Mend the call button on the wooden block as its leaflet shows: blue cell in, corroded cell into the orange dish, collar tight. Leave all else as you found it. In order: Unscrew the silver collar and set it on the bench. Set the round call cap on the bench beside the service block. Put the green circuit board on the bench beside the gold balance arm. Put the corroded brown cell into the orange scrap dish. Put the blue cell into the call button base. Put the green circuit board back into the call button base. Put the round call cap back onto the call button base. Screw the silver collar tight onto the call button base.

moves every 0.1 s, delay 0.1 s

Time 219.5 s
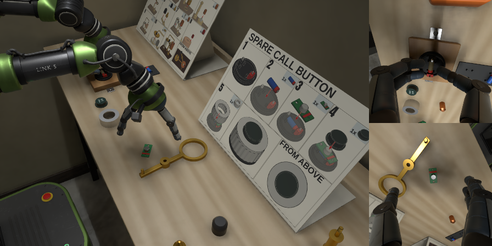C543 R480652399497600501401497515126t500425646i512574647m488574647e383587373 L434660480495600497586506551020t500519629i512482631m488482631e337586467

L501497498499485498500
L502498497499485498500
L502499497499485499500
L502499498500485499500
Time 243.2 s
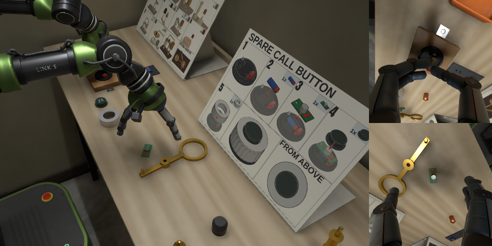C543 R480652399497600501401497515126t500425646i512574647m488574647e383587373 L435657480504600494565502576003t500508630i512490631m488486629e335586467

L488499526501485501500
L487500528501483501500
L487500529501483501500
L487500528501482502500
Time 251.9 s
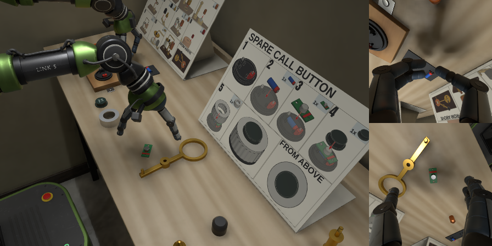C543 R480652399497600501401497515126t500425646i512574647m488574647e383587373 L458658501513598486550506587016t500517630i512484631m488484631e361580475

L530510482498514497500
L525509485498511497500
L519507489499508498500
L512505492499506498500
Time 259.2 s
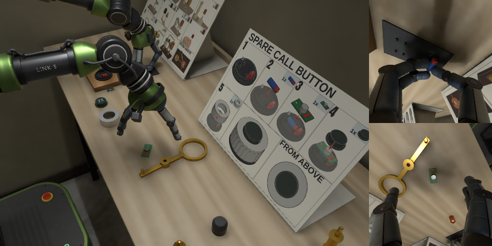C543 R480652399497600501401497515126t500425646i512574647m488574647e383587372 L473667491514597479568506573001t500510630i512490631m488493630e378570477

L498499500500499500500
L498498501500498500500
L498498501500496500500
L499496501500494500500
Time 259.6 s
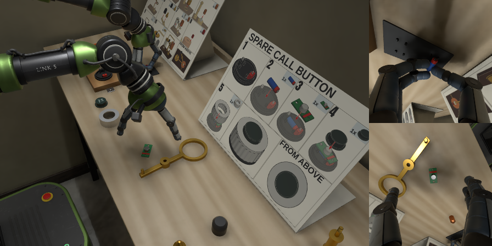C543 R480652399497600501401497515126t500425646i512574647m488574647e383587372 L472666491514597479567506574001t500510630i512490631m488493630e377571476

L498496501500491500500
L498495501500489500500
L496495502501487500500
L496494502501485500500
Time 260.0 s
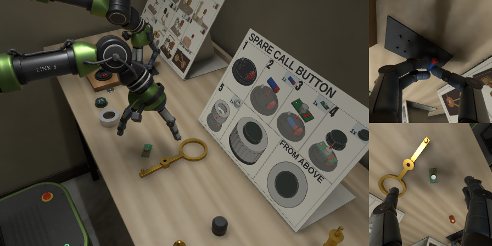C543 R480652399497600501401497515126t500425646i512574647m488574647e383587372 L472665492516597481559506581001t500510630i512490631m488493630e377571476

L495494501500483500500
L496493501500482500500
L495493501500481500500
L495494501500479501500
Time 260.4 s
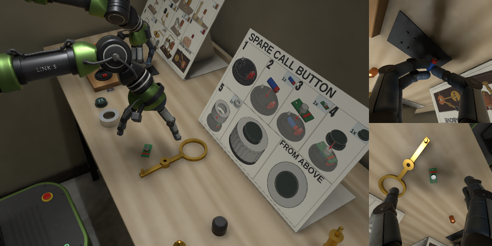C543 R480652399497600501401497515126t500425646i512574647m488574647e383587372 L471663492519597485541506591001t500510630i512490631m488493630e375573474

L494495501500478501500
L493495501500478500500
L492496500501478500500
L491497499501477500500
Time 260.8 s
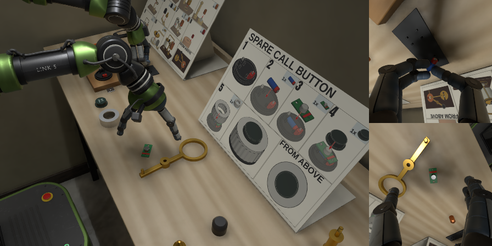C543 R480652399497600501401497515126t500425646i512574647m488574647e383587372 L470662493522597490516506598001t500510630i512490631m488493630e374573473

L491497499500477500500
L491497499500477500500
L490497499500477500500
L489497498500477501500
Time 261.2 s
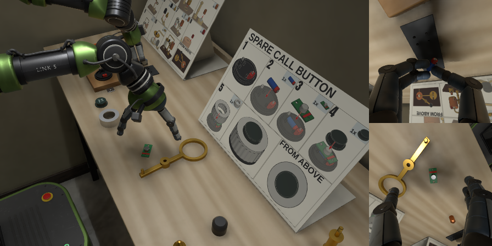C543 R480652399497600501401497515126t500425646i512574647m488574647e383587372 L467661493524597497488506599001t500510630i512490631m488493630e375573471

L489497497500478501500
L489497496500478501500
L489497496500478500500
L488497496500477500500
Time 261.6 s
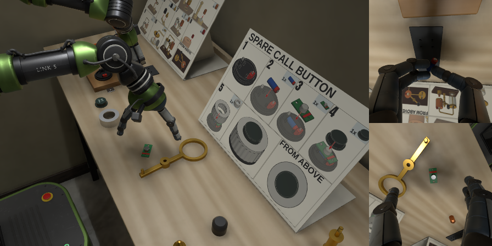C543 R480652399497600501401497515126t500425646i512574647m488574647e383587373 L464660493524597504462506592001t500510630i512490631m488494630e376572470

L488497496500477500500
L488497497500477500500
L488498497500477500500
L489498497500477501500
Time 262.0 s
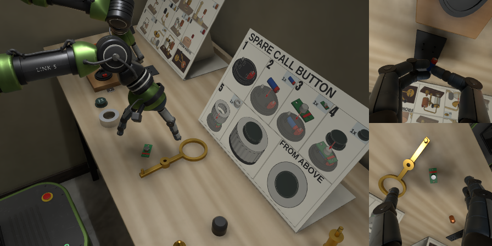C543 R480652399497600501401497515126t500425646i512574647m488574647e383587373 L460660492522597510438506578001t500510630i512490631m488494630e377571469

L489498497500477501500
L490497498500478500500
L489498498500478500500
L489497498500477500500
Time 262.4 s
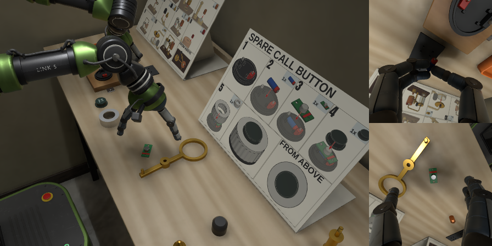C543 R480652399497600501401497515126t500425646i512574647m488574647e383587373 L456659491518597516419506559001t500510630i512490631m488494630e380570468

L489497497500477500500
L490497497500477500500
L490497497499477500500
L490497498499477500500
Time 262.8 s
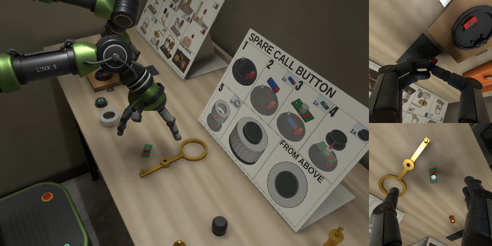C543 R480652399497600501401497515126t500425646i512574647m488574647e383587372 L453658490514597521406506534001t500510630i512490631m488494630e382568469

L490497497499477500500
L490497497500477501500
L490498496500478501500
L489498497500478500500
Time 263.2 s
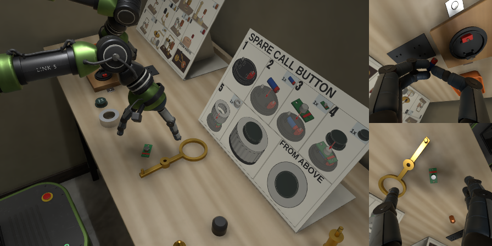C543 R480652399497600501401497515126t500425646i512574647m488574647e383587372 L450658489507597523400506507001t500510630i512490631m488494630e384567470

L488498497500477500500
L488498497500477500500
L487499496500477500500
L486499495499478500500
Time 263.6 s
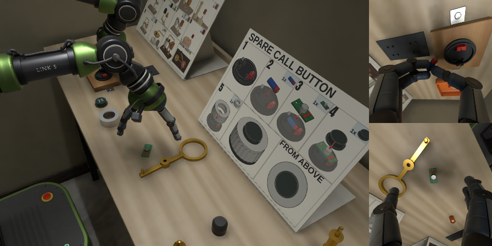C543 R480652399497600501401497515126t500425646i512574647m488574647e383587372 L446657488500597525402506479001t500510630i512490631m488494630e384566471

L486499495499478500500
L486499495500478500500
L486499495500479500500
L485500495500480500500
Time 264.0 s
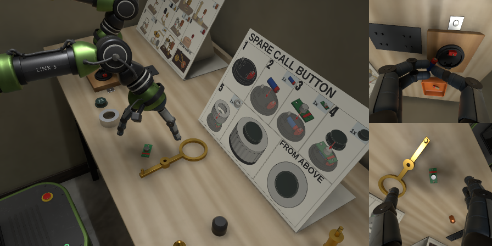C543 R480652399497600501401497515126t500425646i512574647m488574647e383587372 L441657486494597524411505454001t500510630i512490631m488494630e381569472

L486499495500482499500
L486499495500483500500
L488499495500485500500
L489500496499487500500
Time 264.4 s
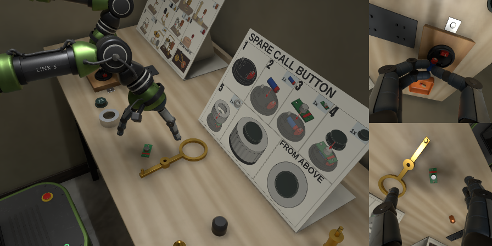C543 R480652399497600501401497515126t500425646i512574647m488574647e383587372 L436657484489597522423506436001t500510630i512490631m488494630e376572472

L491500497499489500500
L492500497500491500500
L493500498500493500500
L495500498
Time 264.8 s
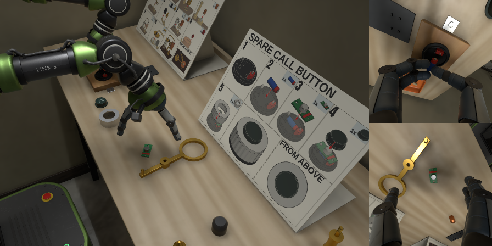C543 R480652399497600501401497515126t500425646i512574647m488574647e383587373 L433658483486597520432505426001t500510630i512490631m488494630e373574473

hold
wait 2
L498500499
L497501499
L497502499
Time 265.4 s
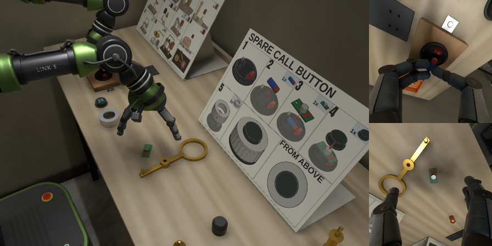C543 R480652399497600501401497515126t500425646i512574647m488574647e383587373 L432658483485597520434505425001t500510630i512490631m488494630e371575473

L497502499
L498503499
L498503499
L499503499
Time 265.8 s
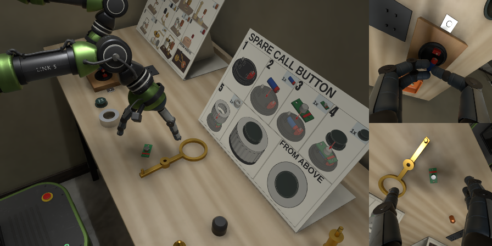C543 R480652399497600501401497515126t500425646i512574647m488574647e383587373 L432659482485597520434505425001t500510630i512490631m488494630e371575473

L499503500
hold
hold
hold
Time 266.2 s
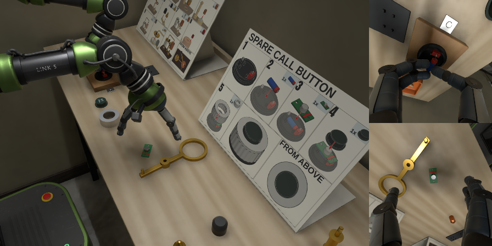C543 R480652399497600501401497515126t500425646i512574647m488574647e383587373 L432660482485597520434505425001t500510630i512490631m488494630e372575473

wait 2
L499500500
hold
L499501500
L499501500
L499501500
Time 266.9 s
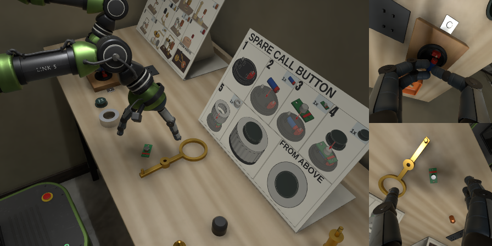C543 R480652399497600501401497515126t500425646i512574647m488574647e383587373 L432660482485597520434505425001t500510630i512490631m488494630e372574473

hold
L500501500
Lt500498499
L499501500
Lt500497498i500504497
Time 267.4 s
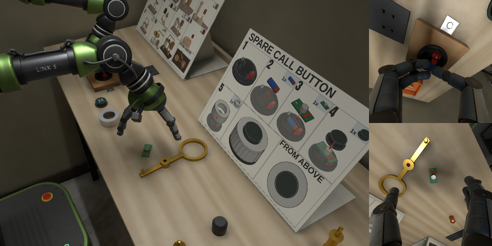C543 R480652399497600501401497515126t500425646i512574647m488574647e383587373 L432661482485597520434505425000t500510630i512490631m488494629e372574473

Li500505497
L499499500t500496498m500501500
hold
Li500506496
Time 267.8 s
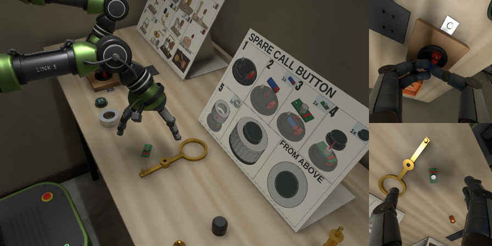C543 R480652399497600501401497515126t500425646i512574647m488574647e383587373 L432661482485597520434505425000t500508629i512490631m488494629e372574473

hold
hold
hold
Lt500499500m500499500
hold
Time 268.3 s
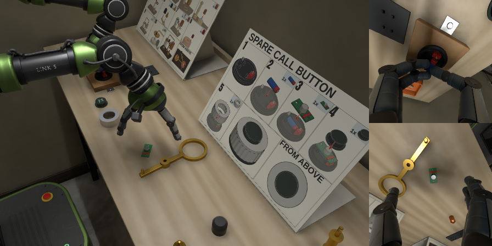C543 R480652399497600501401497515126t500425646i512574647m488574647e383587373 L432661482485597520434505425000t500508628i512490631m488495629e372574473

hold
L498500501
hold
hold
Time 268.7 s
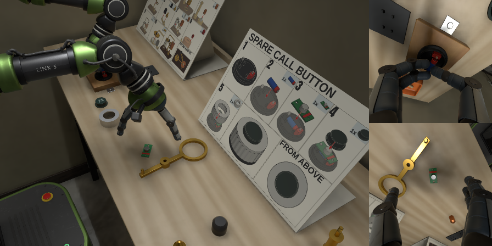C543 R480652399497600501401497515126t500425646i512574647m488574647e383587373 L432661482485597520434505425000t500508629i512490631m488494629e372574473

L498500500
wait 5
L499501500t500499500i500504498
Lt500499500i500501500
Lt500501500i500499500m500498500
